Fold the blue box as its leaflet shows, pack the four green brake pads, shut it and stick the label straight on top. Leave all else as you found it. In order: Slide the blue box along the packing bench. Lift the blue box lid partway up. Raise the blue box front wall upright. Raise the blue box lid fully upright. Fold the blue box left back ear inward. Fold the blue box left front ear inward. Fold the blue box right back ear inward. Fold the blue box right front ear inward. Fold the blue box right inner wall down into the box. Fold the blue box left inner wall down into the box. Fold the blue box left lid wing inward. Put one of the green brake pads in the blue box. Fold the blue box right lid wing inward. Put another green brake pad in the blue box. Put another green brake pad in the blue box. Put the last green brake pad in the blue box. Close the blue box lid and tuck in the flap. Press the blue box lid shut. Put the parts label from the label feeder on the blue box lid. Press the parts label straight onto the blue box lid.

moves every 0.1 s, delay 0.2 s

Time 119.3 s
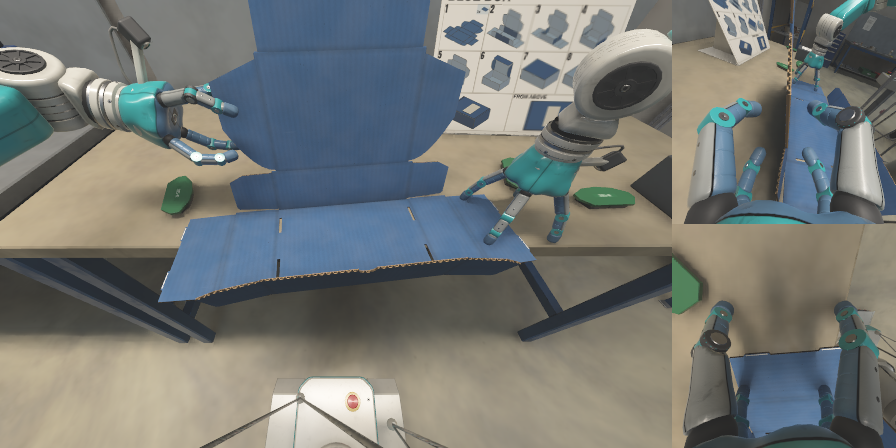C551 R575574317503600500432502427126t500427623i573500623m500573623r427500623e622483278 L459542329595528513531416455077t500546624i544500624m500456624r456500624e393527251 E500550

R503496497m500487504 L477500499502504504500t500508500
R502492498m500489503 L489501497505508506500t500503500
R493492498500499498500m500494501r506500502 L496502497507511507500
R483493498500497501500m500504499r493500499 L497503497507511507500
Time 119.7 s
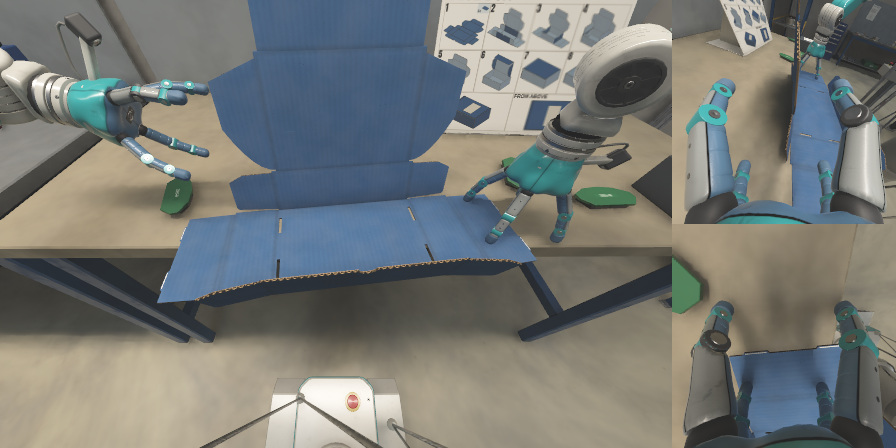C551 R576573316505600500431504427126t500427623i573500623m500566626r435500626e623482278 L445543328594533511534418453126t500571624i572500623m500429623r428500623e387523250 E500550

R480494497500496502500m500510497r488500497 L497504497507511507500
R480494497500496502500m500511496r489500496 L498503496507511507500
R480494497500496502500r493500497 L499502496507511507500
R479495497500496502500 L499503496507511507500
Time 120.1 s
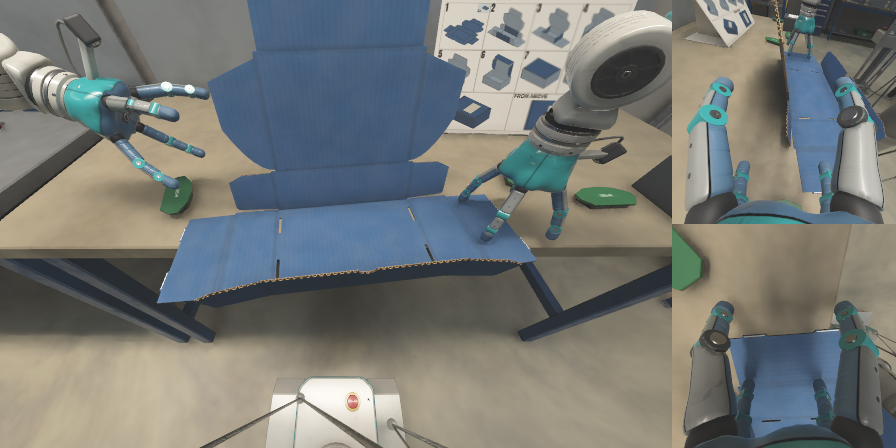C551 R570570315505600500434503425124t500427623i573500623m500565626r435500626e621481280 L443545327591542499533428440126t500573623i573500623m500428623r427500623e387520255 E500550

R479496498500497502500 L498503497508511507500
R479496498500498502500m500501500 L498504497507511507500
R480497497 L498503497507511507500
R479498496 L498503496507511507500
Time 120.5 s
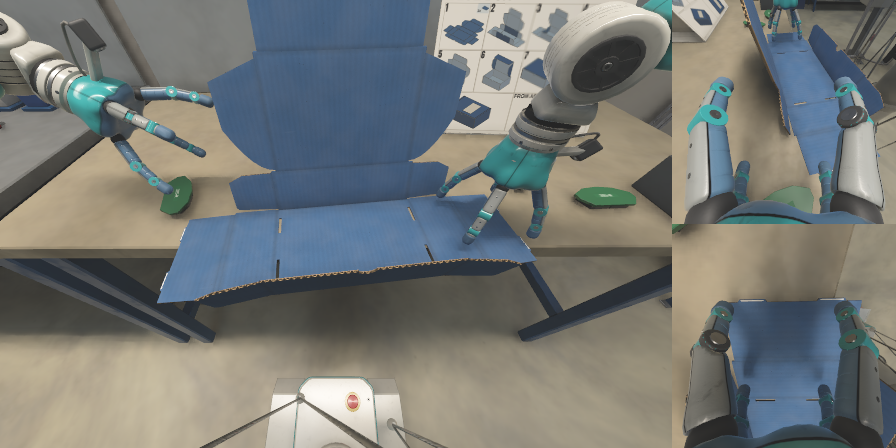C551 R561569314502600500438501421126t500427623i573500623m500572623r428500623e617483282 L442547325585552490529439427126t500573623i573500623m500428623r427500623e386517259 E500550

R479499497 L498502496507511507500
R480499497e486502509 L498503496507511507500
R480498497 L498503496508511507500
R479498497 L498503496507511507500
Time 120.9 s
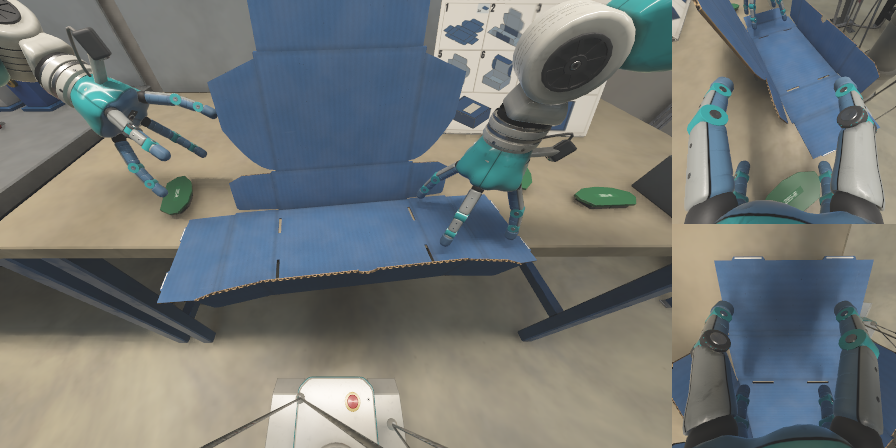C551 R551569312501600500439501421126t500427623i573500623m500573623r428500623e611485285 L441550324576563482522449417126t500573623i573500623m500428623r427500623e387514262 E500550

R479498497 L498502496507511507500
R479499496 L499503496507511507500
R479499497 L499503496507511507500
R479498497 L498503496507512507500
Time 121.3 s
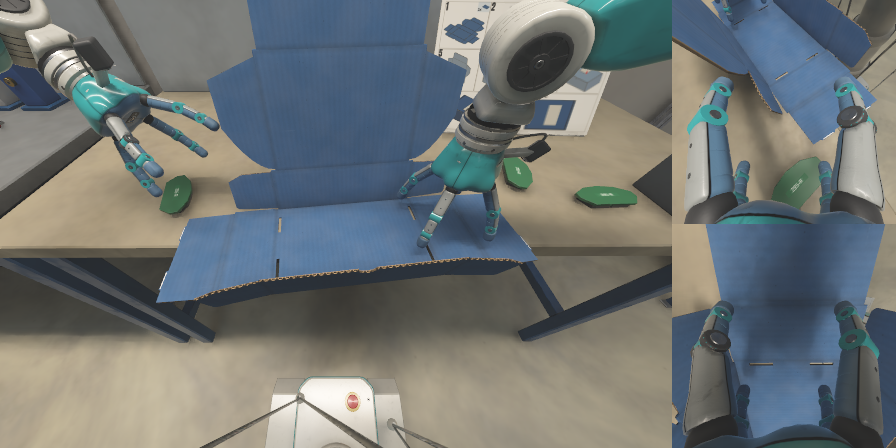C551 R542568311501600500439501421126t500427623i573500623m500573623r428500623e605485289 L440551322565573478512461409126t500573623i573500623m500428623r427500623e386511264 E500550

R479498497 L498503496507511507500
R479499497 L499502496508511506500e501500500
R479499497 L499503495508511506500
R480499497 L499503495507511507500
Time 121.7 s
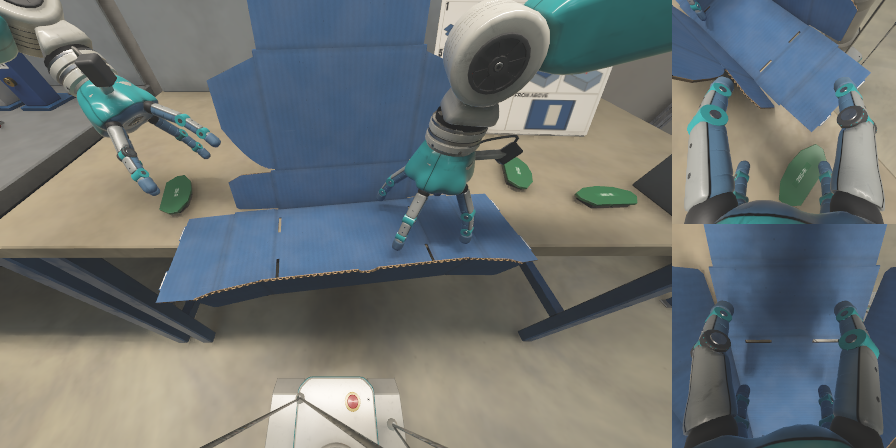C551 R533568310501600500439501421126t500427623i573500623m500573623r428500623e597488291 L439554321553581476499472404126t500573623i573500623m500428623r427500623e386510265 E500550

R480501497 L498503496507511507500
R480503497 L498503496507511507500
R481504497 L499503495507511507500
R482504497 L499503495507511507500
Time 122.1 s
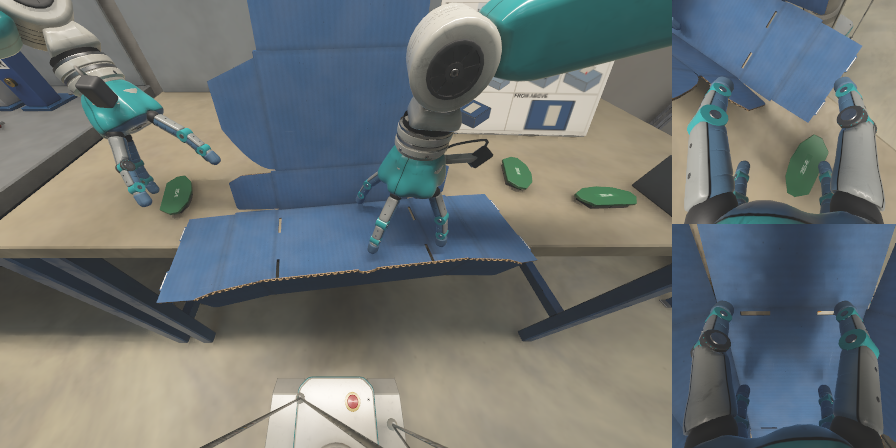C551 R524569309501600500439501421126t500427623i573500623m500573623r428500623e589490293 L438556319540589477485482403126t500573623i573500623m500428623r427500623e386509266 E500550

R489504497 L498503495507511507500
R496503499 L498503496507511507500
R500502500 L499502496508511507500
R500501499 L499502496508511506500
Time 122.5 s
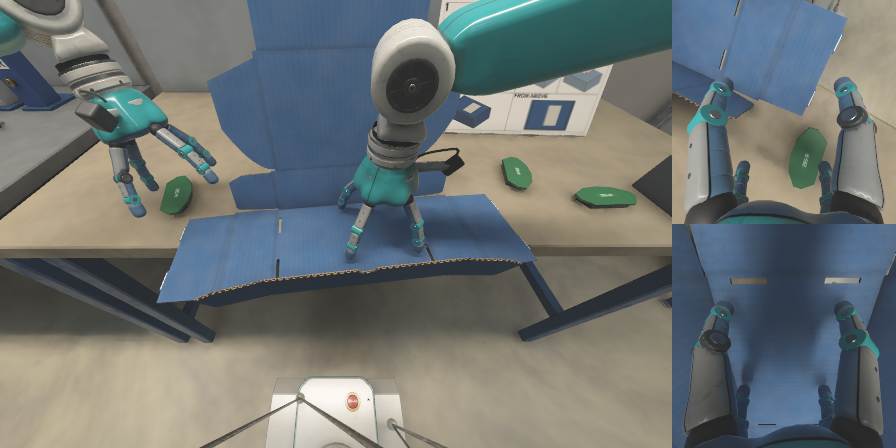C551 R517572308501600500439501421126t500427623i573500623m500573623r428500623e583493294 L437559317526595481470490405126t500573623i573500623m500428623r427500623e385508266 E500550

R500502499 L498503495507511506500
R500502499 L498503495507511507500
R500502499 L498503495507511507500
R500502499 L500504495507511507500
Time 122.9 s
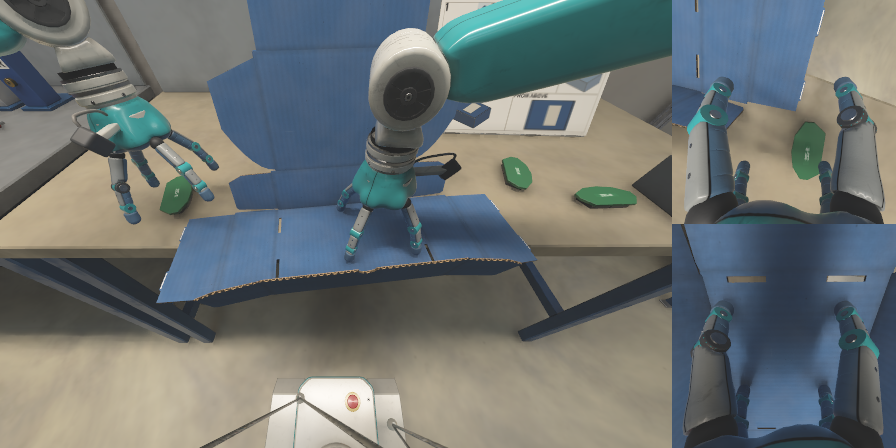C551 R517573308501600500439501421126t500427623i573500623m500573623r428500623e582494293 L436561316514598489455496411126t500573623i573500623m500428623r427500623e383507265 E500550

R500503499 L504505496506509506500
R500504499 L511507497505507504500
R500505499t500501500 L522511498e516512504
R500506499 L527512499
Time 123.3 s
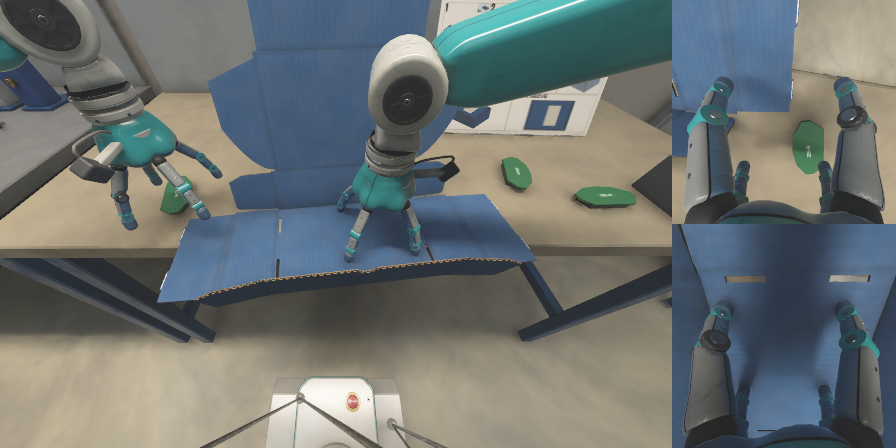C551 R517574308500600500439501421126t500427623i573500623m500573623r428500623e582494293 L436563315502600498442500419126t500573623i573500623m500428623r427500623e383507265 E500550

R500507499i498500500r499500500 L518508500
Ri498500501
L500499500
Ri497500502m500498501
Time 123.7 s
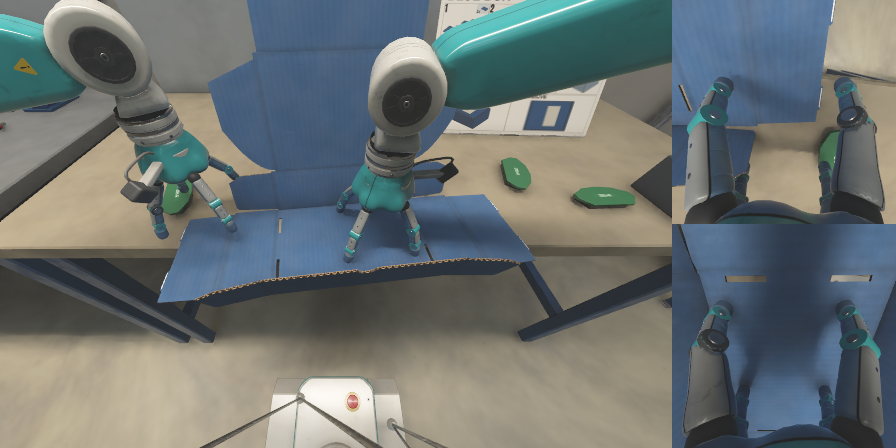C551 R516574309500600500439500421126t500427623i574500622m500574623r427500623e582494293 L445568314501600500439500421126t500573623i573500623m500428623r427500623e389511267 E500550

Rt500502501
hold
Ri496500501
hold
Rm500497501
Rt500502501i496500502 L499498500
hold
Rt500503501i495500502
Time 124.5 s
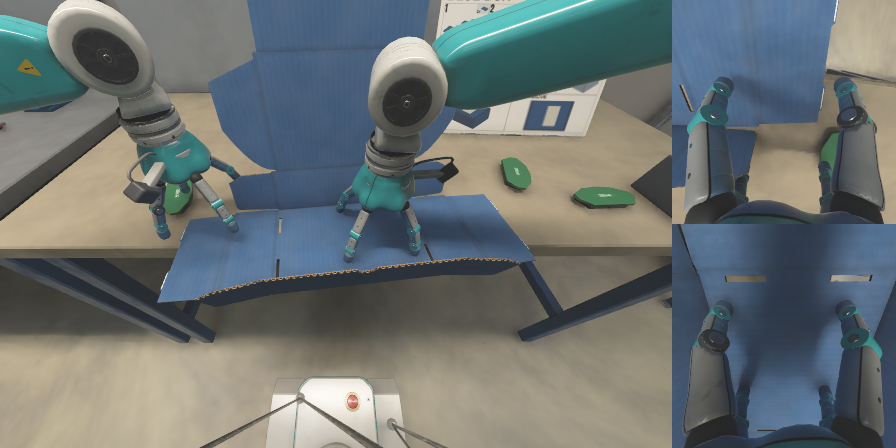C551 R516574309500600501439500421126t500427623i574500622m500574623r427500623e582494293 L445568314501600500439500421126t500573623i573500623m500428623r427500623e390511268 E500550

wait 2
Rm500496502 L501499492
Ri494500502 L502499484
L503499481
Ri494500503 L504499482
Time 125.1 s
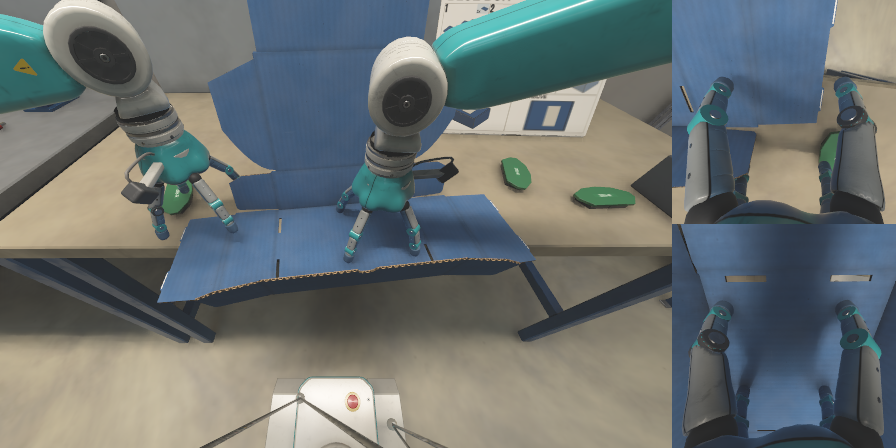C551 R516574308500600501439500421126t500427623i574500622m500574623r427500623e582494293 L445568313501600500439500421126t500573623i573500623m500428623r427500623e389511267 E500550

L505499483
L507499483
Rt500503501 L509499483e502507495
Ri493500502m500495502 L510499484
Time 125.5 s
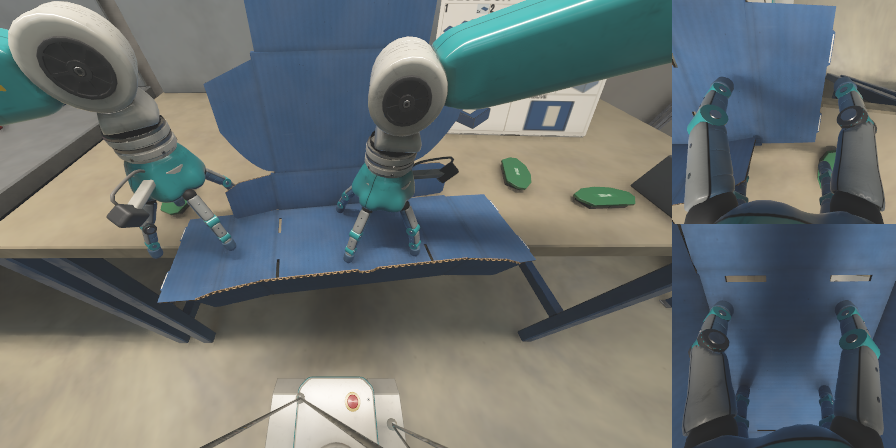C551 R516574309500600500439500421126t500427623i574500623m500573623r427500623e582494293 L447568305501600500439501421126t500573623i573500623m500427623r427500623e387513264 E500550

L512498487
L515498489
L516499491e509502507
Ri493500503 L516499493e509497511
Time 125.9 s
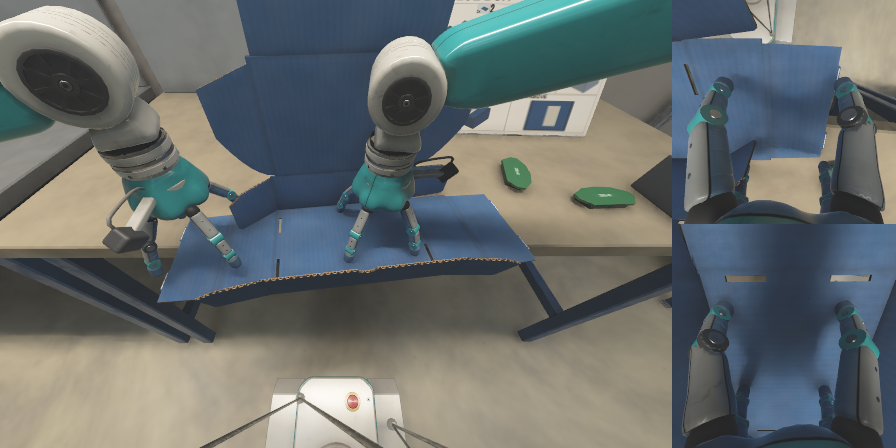C551 R516574309500600500439500421126t500427623i573500623m500573623r427500623e582494293 L451568298501600500439501421126t500573623i573500623m500428623r427500623e388515262 E500550

Rt500503502 L518498495m500499500
L519498497
L518499500
Rm500494502 L518499503m500499500
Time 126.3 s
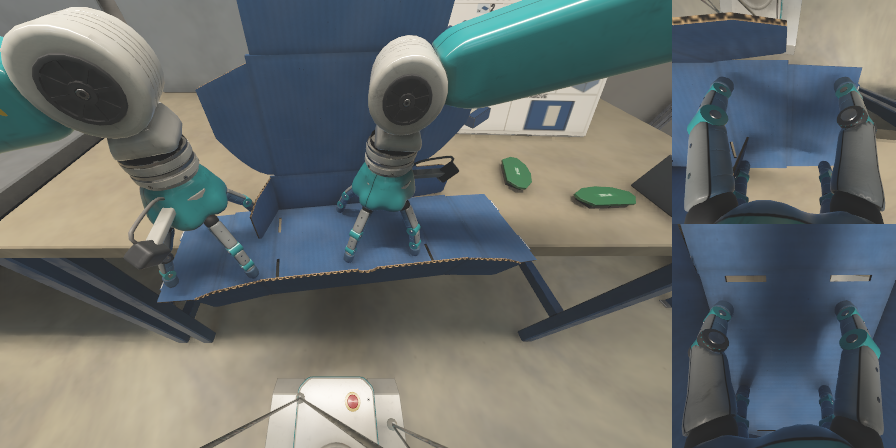C551 R516574309500600500439500421126t500427623i573500623m500573623r427500623e582494293 L459568295501600500439501421126t500573623i573500623m500428623r427500623e392515266 E500550

Rt500504501 L518498505
L518498506
Ri492500503 L517499508
L515499511m500498499
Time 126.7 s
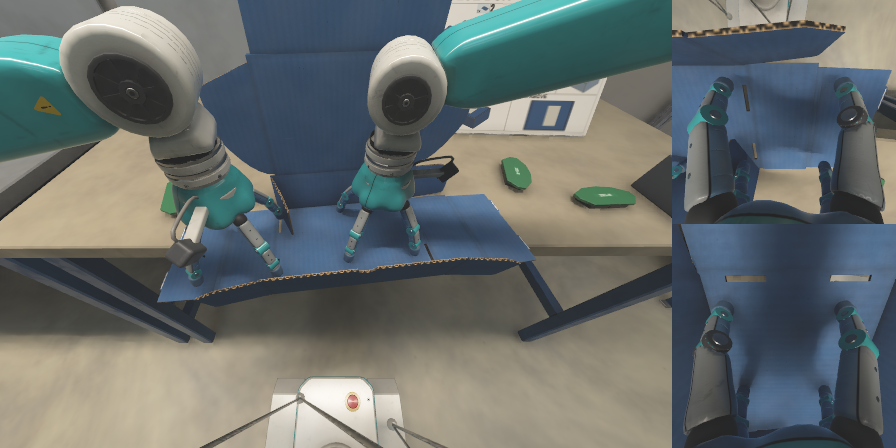C551 R516574309500600500439501421126t500427623i573500623m500573623r427500623e582494293 L467568296501600500439501421126t500573623i573500623m500428624r427500623e399517270 E500550

Rm500494503 L514499513
L512499513m500497499
L507499508
hold
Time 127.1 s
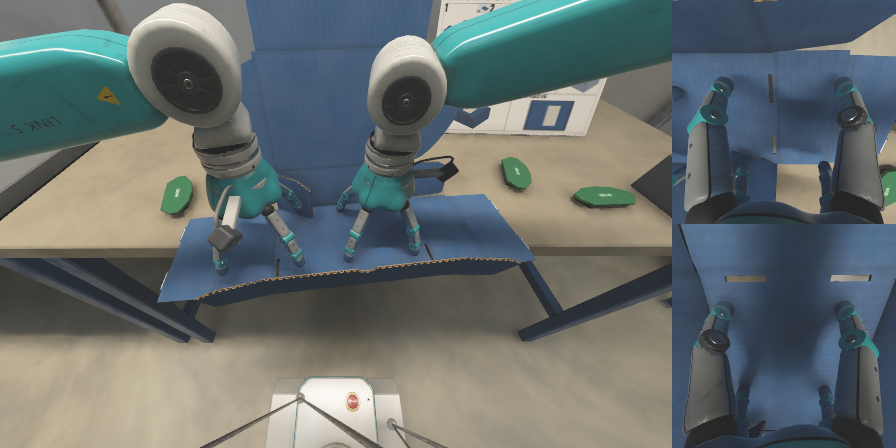C551 R516574309500600500439501421126t500427623i573500623m500573623r427500623e582494293 L474568300501600500439500421126t500573623i573500623m500428624r427500623e406516274 E500550

hold
Rm500493502
Lm500499499
hold
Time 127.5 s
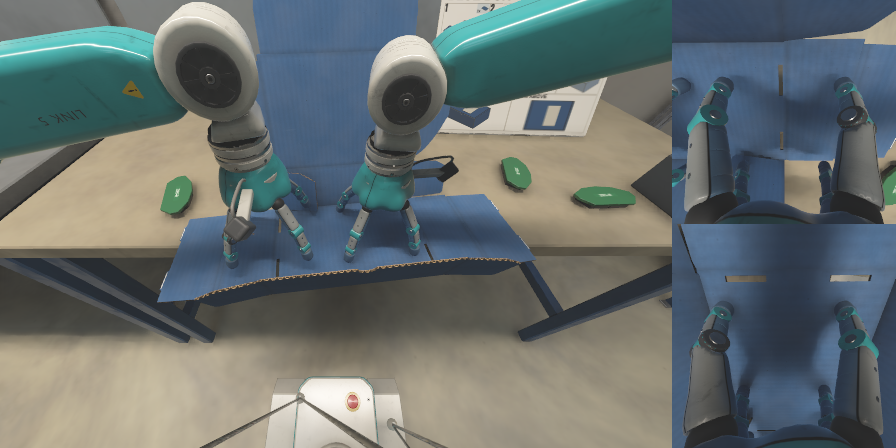C551 R516574309500600500439500421126t500427623i573500623m500573623r427500623e582494293 L476568302501600500439500421126t500573623i573500623m500426623r427500623e408516275 E500550

L496499498
L486499492m500499499e487503492
L478499488
L475499489
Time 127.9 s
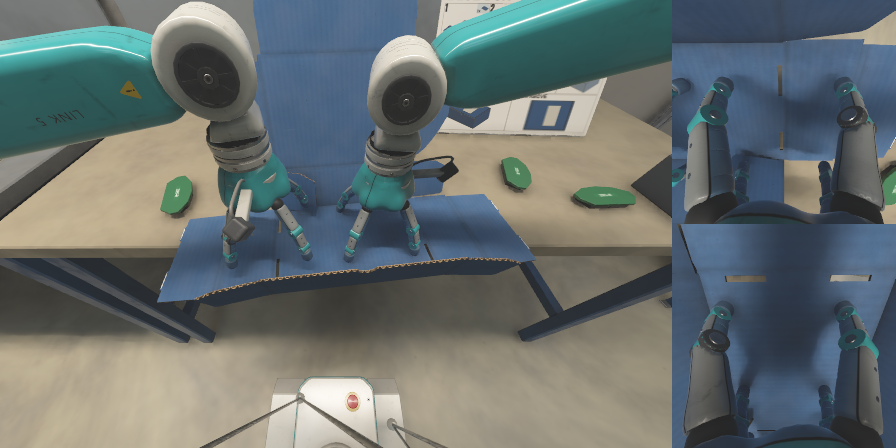C551 R516574309500600500439500421126t500427623i573500623m500573623r427500623e582494293 L475568302501600500439501421126t500573623i573500623m500426623r427500623e407516274 E500550

L475499492m500500501
Ri492500503 L475499494
L475498495e479497488
Rm500493503 L474498495m500502500
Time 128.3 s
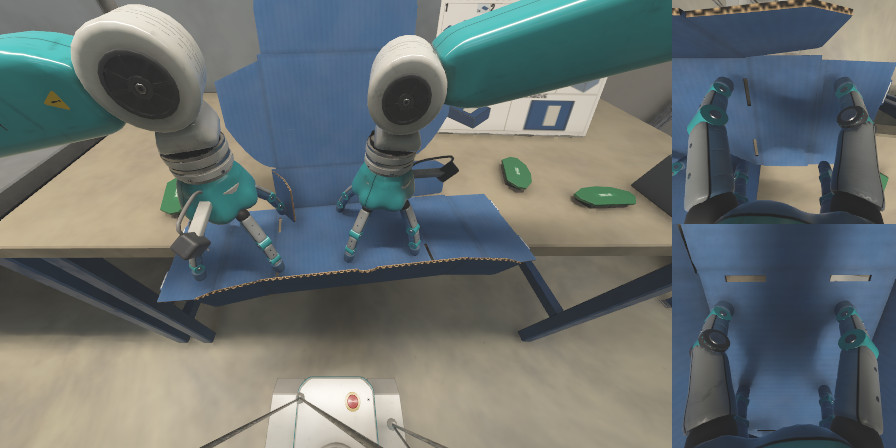C551 R516574309500600500439500421126t500427623i573500623m500573623r427500623e582494293 L465568297501600500439501421126t500573623i573500623m500426622r427500623e397516269 E500550

Ri491500503 L474497493500500501500
L475497492
L475497492
Rt500504501 L475497491
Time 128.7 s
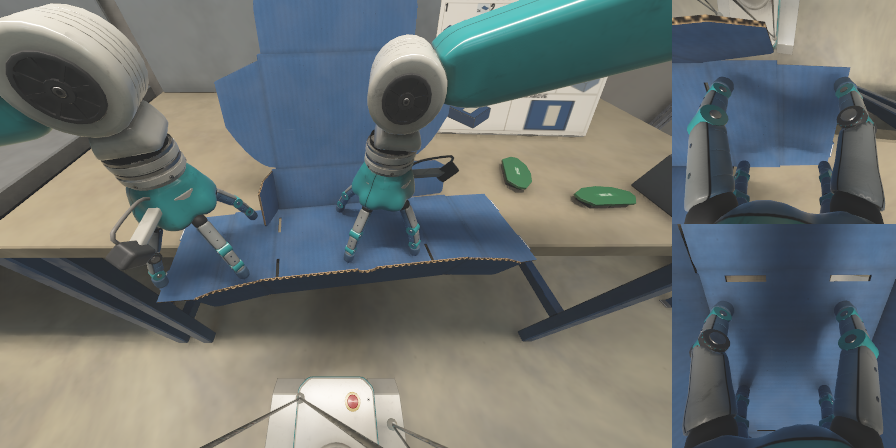C551 R516574309500600500439500421126t500427623i573500623m500573623r427500623e582494293 L453567294500600500439500421126t500573623i573500623m500428623r427500623e387513264 E500550

L478496488
L486497481e485497483
Ri491500502 L496499477
L504501477
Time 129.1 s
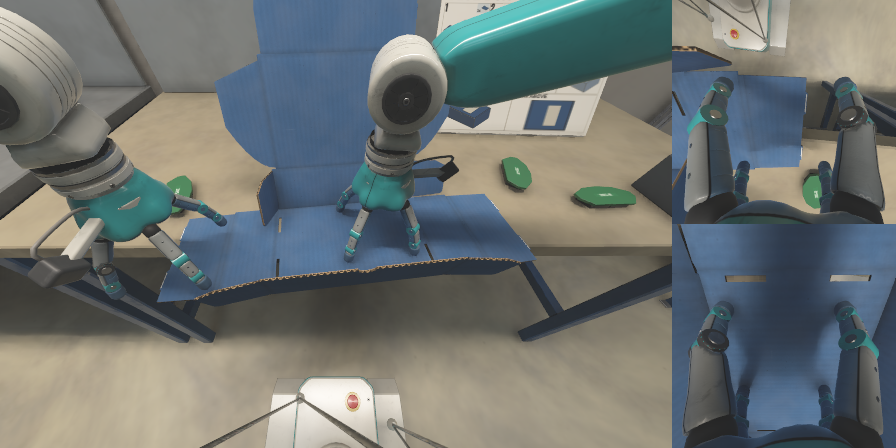C551 R516574309500600500439500421126t500427623i573500623m500573623r427500623e582494293 L443566289500600500439500421126t500573623i573500623m500428623r427500623e378509257 E500550

L513502482
Ri492500503 L520503492
L519502499
Rm500492502 L510500501
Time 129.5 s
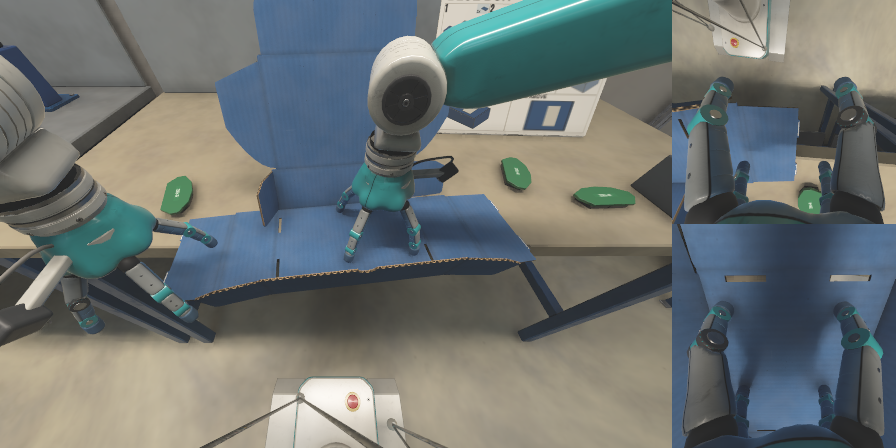C551 R516574309500600500439500421126t500427623i572500623m500573623r427500623e582494293 L445567280500600500439500421126t500573623i573500623m500428623r427500623e377512253 E500550

hold
Ri493500503r501500500
hold
Rt500503502m500493503
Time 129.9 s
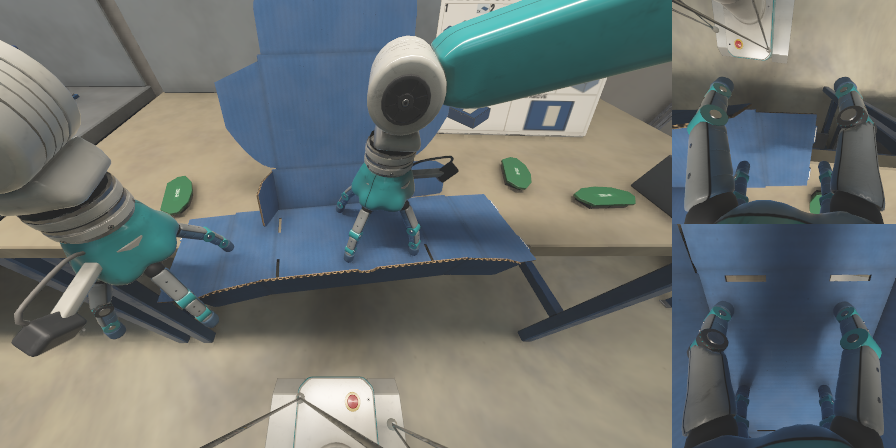C551 R516574309500600500439500421126t500428623i572500623m500573623r427500623e582494293 L450568279500600500439500421126t500573623i573500623m500428623r427500623e381514256 E500550

hold
L500499504
L499499511
R501507499t500503501i494500503 L498499516e502499504
Rr500500501 L499498518
L501498519
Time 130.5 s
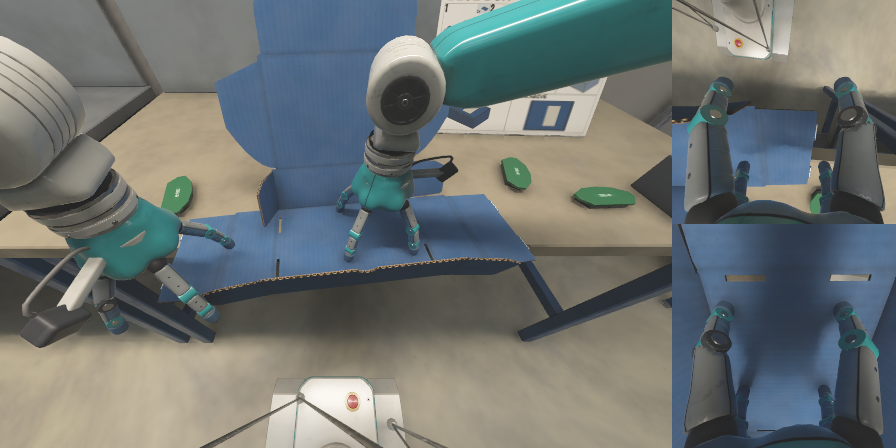C551 R516574309500600500439500421126t500427624i572500623m500572623r427500623e582494293 L449568282500600500439500421126t500573623i573500623m500428623r427500623e381514257 E500550

Ri494500502 L502499519
L504499518
L506498517i499500501
L508498516
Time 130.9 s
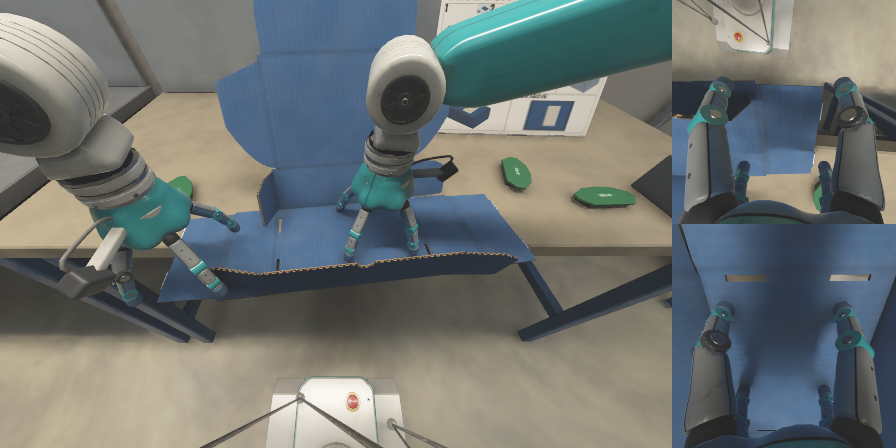C551 R516574309501600500439500421126t500428624i572500624m500572623r427500623e582494293 L449568289500600500439500421126t500573623i573500623m500428623r427500623e383513260 E500550

Ri495500502 L510499515
Rt500502500i495500501r501500500 L512499512
L514499510
Rm500494503r501500499 L516499507e515506507
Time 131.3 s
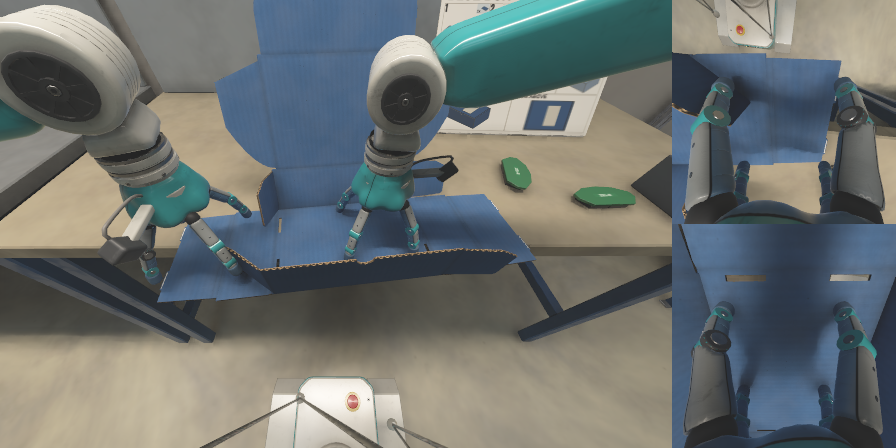C551 R516574309500600500439500421126t500428624i572500624m500572623r427500624e582494293 L453568296500600500439500421126t500573623i572500624m500428623r427500623e388513265 E500550

L517498505i501500499
L518499503
L518499503
Rr500500501 L518499503i503500498m500499500
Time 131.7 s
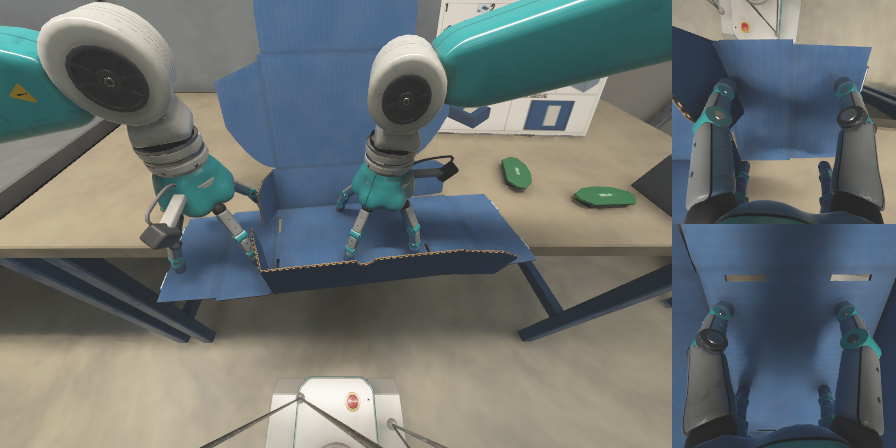C551 R516574309500600500439500421126t500427623i572500623m500573624r427500623e582494293 L459568300500600500439500421126t500573623i571500624m500428623r427500623e394514268 E500550

Rm500494502 L518499503i503500499
Ri496500502r501500501 L517499505i504500499
L515499509
L512499508i503500499m500497499
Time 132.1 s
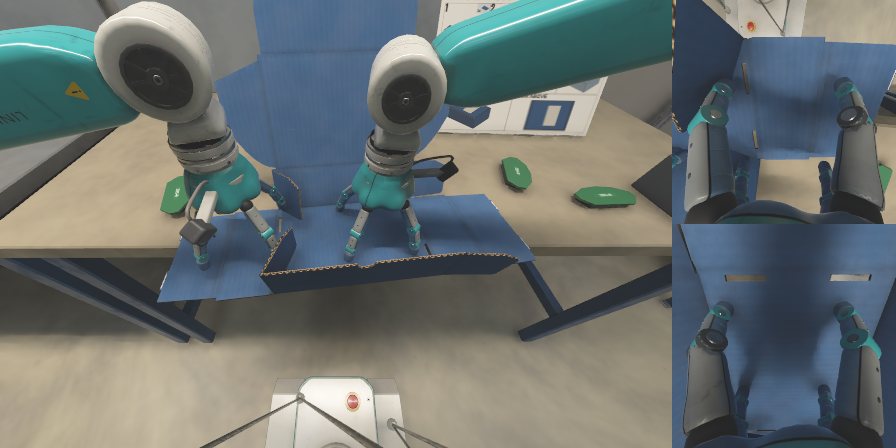C551 R516574309500600500439500421126t500427623i572500623m500573624r427500623e582494293 L467568301500600500439500421126t500573623i571500623m500429624r427500623e401515272 E500550

Rt500502502m500494502 L509499501
Rr501500501 L507498494
L506498488m500497499e503506495
L505499484i501500499
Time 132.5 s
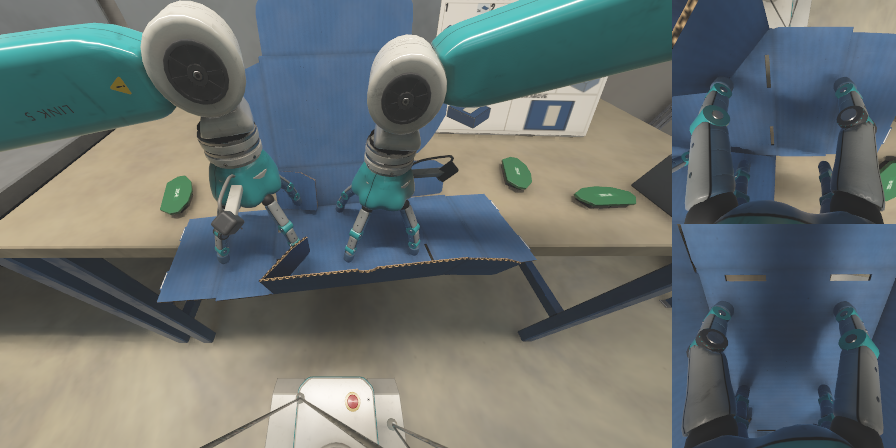C551 R516574308500600500439500421126t500427623i572500623m500573623r427500623e582494293 L472568304500600500439500421126t500573623i573500623m500428624r427500623e406515275 E500550

Rm500494502 L504499482
Rt500502500 L502499485
hold
Ri496500501 Lm500501500
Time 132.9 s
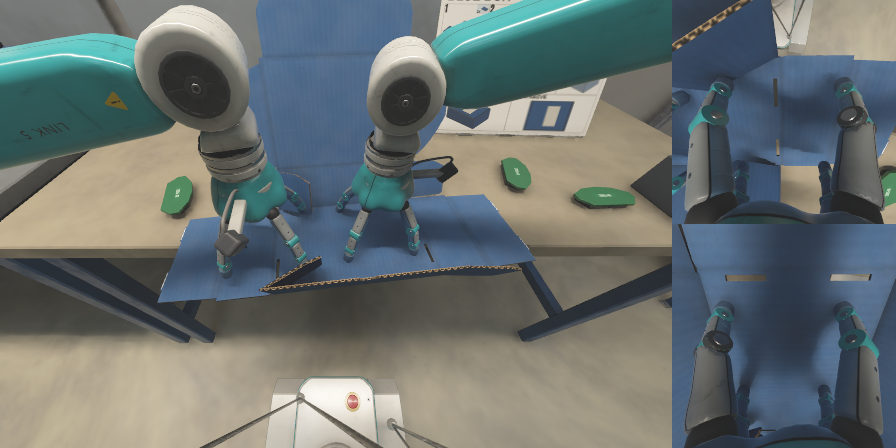C551 R516574309500600500439500421126t500427624i572500623m500573623r427500623e582494293 L475568297500600500439500421126t500573623i573500623m500426623r427500623e407518273 E500550

L500499500
Ri497500502m500494502 Lm500501500
hold
Rr502500500
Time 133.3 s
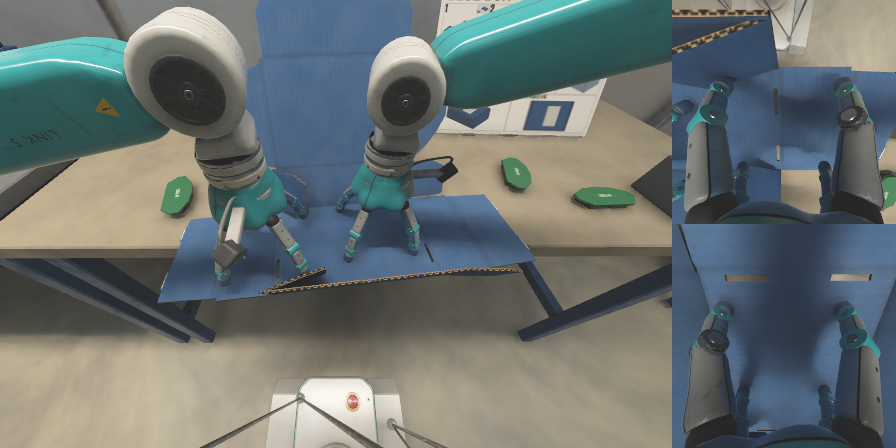C551 R516574308500600500439500421126t500427623i572500623m500573623r427500623e582494293 L475568295500600500439500421126t500573623i573500623m500427623r427500623e406518272 E500550

L495498503i501500500
Ri496500501 L485495509
L478492512
L476488508e480493496
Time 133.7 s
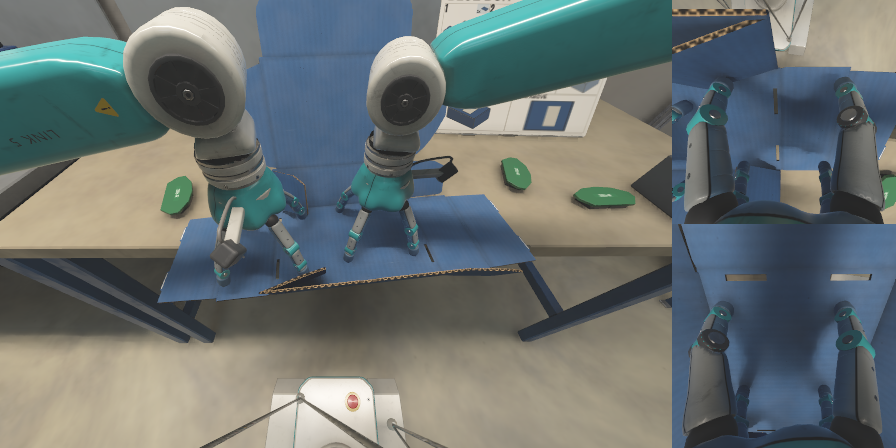C551 R516574309500600500439500421126t500427623i573500624m500572623r427500623e582494293 L474568296500600500439500421126t500573623i573500623m500428623r427500623e406518272 E500550

Rm500495502 L477483502
L479480499i499500500e478482502
R502504498 L484477498
R502499498r502500501 L491473497
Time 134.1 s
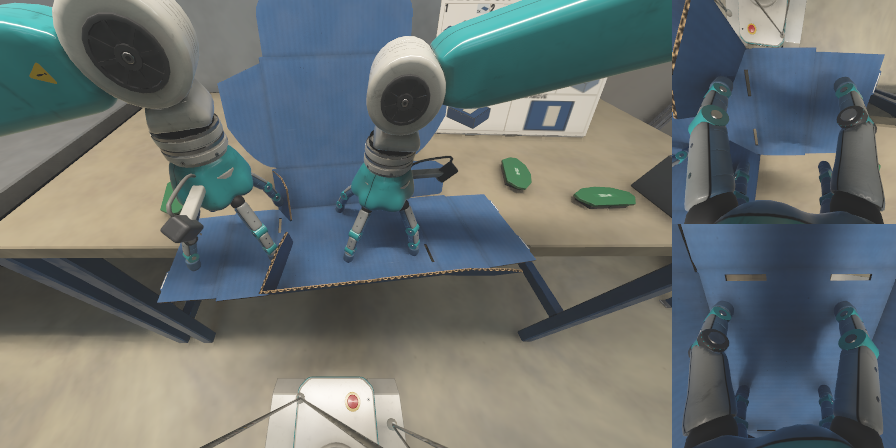C551 R516574309500600500439500421126t500427623i573500623m500573623r427500623e582494293 L464563299500600500439500421126t500573623i574500623m500428623r427500623e397514271 E500550

R502493499t500503501 L501474494e496485508
R502489499t500502501 L512482489500501500500e504486513
R507486500t500499500i501500499m500501500r499500500 L519491485e512492513
R518486502i503500499m500503499 L524495484499501500500
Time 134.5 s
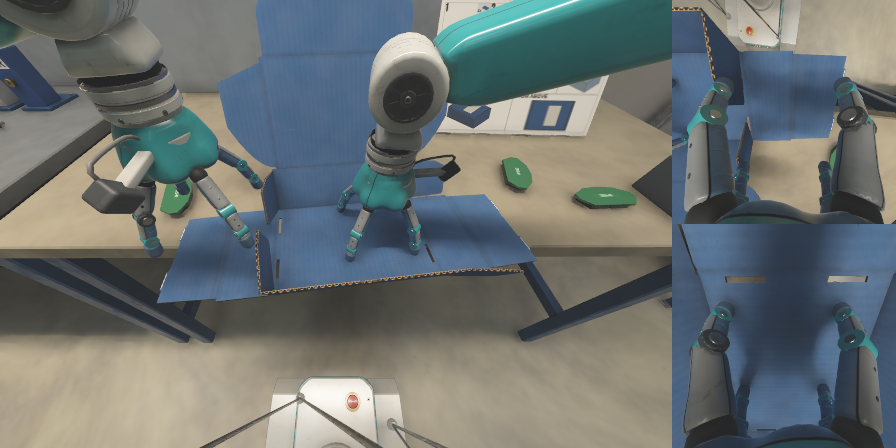C551 R517573308501600500439500421126t500429624i570500624m500570624r428500623e583494293 L460553297500600500439501421126t500573623i572500623m500427623r427500623e392506273 E500550

R527488503m500504499 L526496484500501500500e521501511
R531493503m500503499 L526497484500501500500e521495514
R531496503 L526498485500502500500
R531497503 L526500487
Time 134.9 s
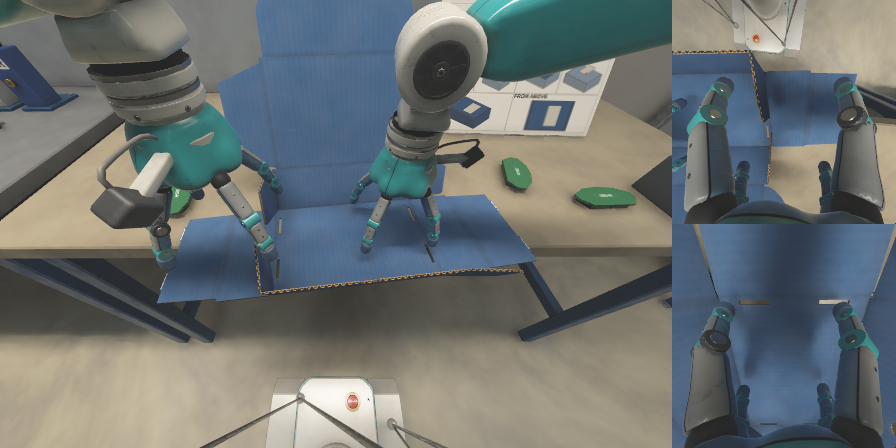C551 R524568309501600500439501421126t500428624i572500623m500571624r427500623e590490293 L470550291500600500438500422126t500573623i573500623m500427623r427500623e399505279 E500550

R531498503 L527501487500501500500
R532499503 L528501488500502500500
R531499503 L527502488
R531498503e521490491 L526504489500501499500
